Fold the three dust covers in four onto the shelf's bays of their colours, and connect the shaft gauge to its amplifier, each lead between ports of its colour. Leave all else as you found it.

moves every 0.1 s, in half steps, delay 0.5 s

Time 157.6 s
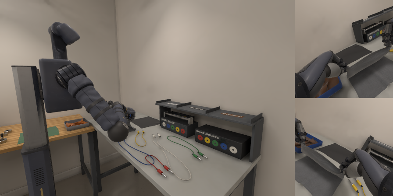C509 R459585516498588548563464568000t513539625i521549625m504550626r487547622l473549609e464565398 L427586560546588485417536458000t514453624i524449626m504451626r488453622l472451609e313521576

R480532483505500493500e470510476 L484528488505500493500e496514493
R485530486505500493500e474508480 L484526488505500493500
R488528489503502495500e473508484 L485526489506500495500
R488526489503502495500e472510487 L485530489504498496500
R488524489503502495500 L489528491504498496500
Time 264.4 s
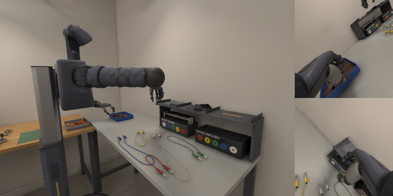C509 R510547508502600501560498580044t515517624i521577625m504577625r487577622l472579609e509505408 L409590581550586502415550482025t515473624i521433625m504433626r487433621l472430609e296523560

R455538548500494500500e497516556
R463534546500494500500
R468530542500496500500
R480520526
R492506509500498500500
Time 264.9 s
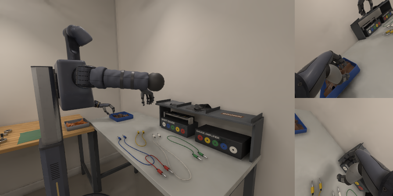C509 R493558522500600500554500584044t515517624i521577625m504577625r487577622l472579609e510512426 L409590581550586502415550482025t515473624i521433625m504433626r487433621l472430609e296523560

hold
hold
hold
hold
B500500504
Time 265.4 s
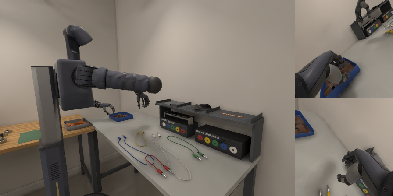C509 R486564531500600500551500586044t515517624i521577625m504577625r487577622l472579609e508515436 L409590581550586502415550482025t515473624i521433625m504433626r487433621l472430609e296523560

B500500516
B500500534
R497500503 L497500500 B500500551
B500500561
L496500501 B500500566
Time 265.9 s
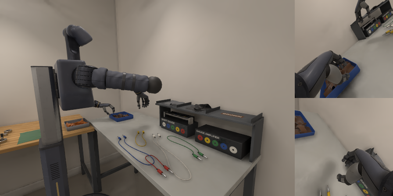C509 R486564531500600500551500586044t515517624i521577625m504577625r487577622l472579609e508515436 L409590581550586502415550482025t515473624i521433625m504433626r487433621l472430609e296523560

B500500565
B500500559
B500500548
B500500532
R502500499 L503500501 B500500515
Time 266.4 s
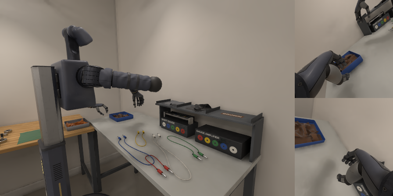C509 R471564550500600500534500594044t515517624i521577625m504577625r487577622l472579609e510515460 L385590584549586511420550466025t515473624i521433625m504433626r487433621l472430609e279523543

R504500498
L504500500
hold
hold
hold
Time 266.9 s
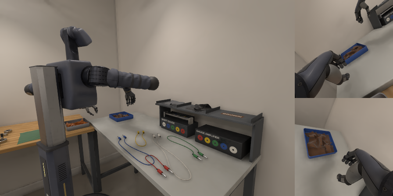C509 R455564562501600500519500598044t515517624i521577625m504577625r487577622l472579609e508515480 L366590584547586519426550455025t515473624i521433625m504433626r487433621l472430609e267523526

hold
L503500501
L504498505
L506498510500498500500
L509498516503496501500
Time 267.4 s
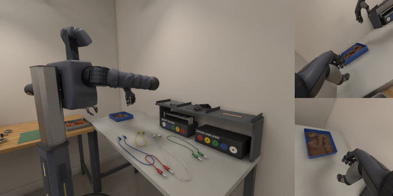C509 R456564562500600500520500598044t515517624i521577625m504577626r487577622l472579609e508515480 L366590584547586518426550455025t515473624i521433625m504433626r487433621l472430609e267523527

L513496521503494501500
L517496526502494504500
L518496529502494504500
L522494532502494504500
L524494531500494506500e516518524
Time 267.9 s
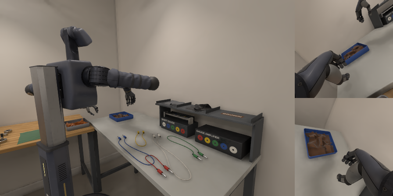C509 R456564562500600500520500598044t515517624i521577625m504577625r487577622l472579609e508515480 L368590586546586520427550454025t515473624i521433625m504433626r487433621l472430609e268525528

L524492533499496509500e517518526
L525492531499498509500e519514531
L527490528497498510500e521510535
L528490525496500512500e521508535
L526488522496504512500e523504536
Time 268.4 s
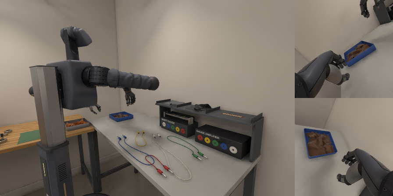C509 R456564562500600500520500598044t515517624i521577625m504577625r487577622l472579609e508515480 L373588594542588523427548450025t515473624i521433625m504433626r487433621l472430609e271528534

L525486518496508512500e521498537
L525484514495510515500e521496537
L523482508493510516500e521494535
L519478505493512516500e521488535
L515478500495516515500
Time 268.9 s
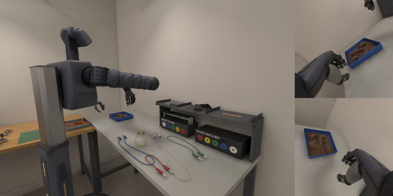C509 R456564562501600500520500598044t515517624i521577625m504577625r487577622l472579609e508515480 L380586601532592521423538449025t515473624i521433625m504433626r487433621l472430609e277531543

L514476497495518513500
L510474494494518511500e515482526
L508474493494516511500e512478525
L506474493494516511500e511480521
L505476491495516509500e512484519
